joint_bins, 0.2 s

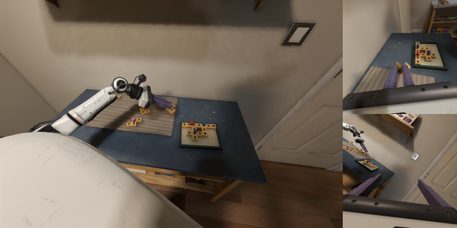R joints -37 22 66 121 -54 75 -87, 314 -398 244, 81 58 -7, 56 -72 40, 128. L joints 8 53 -1 98 -90 60 -45, 541 316 100, 57 -59 -57, -72 -70 0, 15. Torso joints 356. Base. Head 33 46. Camera 138 44 526, 59 38 -71, 54 -84 0

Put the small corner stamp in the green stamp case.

128 128 128 128 128 128 128 255 147 125 118 110 144 150 99 1 128 128 128 128 128 128
